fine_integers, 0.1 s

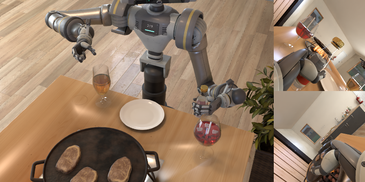R 514 -101 318, 47 88 0, 88 -47 0, 30, tips 12 10 104, 13 68 105, 5 36 62, -9 34 56, -18 33 50. L 373 319 113, 18 -98 -1, -98 -18 0, 16, tips 14 -24 102, 18 -54 103, 3 -49 101, -11 -52 101, -23 -73 92. Camera 1442 545 1069, -69 -32 -64, -42 91 0
51422,-10104,31805,-15568,-9439,-15588,2956,1243,1011,10431,1311,6809,10513,504,3647,6236,-857,3381,5576,-1823,3304,5043,37302,31929,11299,13514,-11310,13365,1558,1377,-2371,10154,1784,-5450,10306,347,-4928,10140,-1051,-5239,10114,-2297,-7258,9203

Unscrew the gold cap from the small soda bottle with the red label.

51418,-10161,31788,-15566,-9434,-15584,3005,1198,951,10445,1306,6827,10514,504,3644,6171,-862,3336,5499,-1802,3304,5053,39145,28254,13099,13832,-11071,13677,61,1472,-5308,8950,1661,-3646,9670,353,-4855,10129,-961,-4712,9955,-2252,-7014,9265
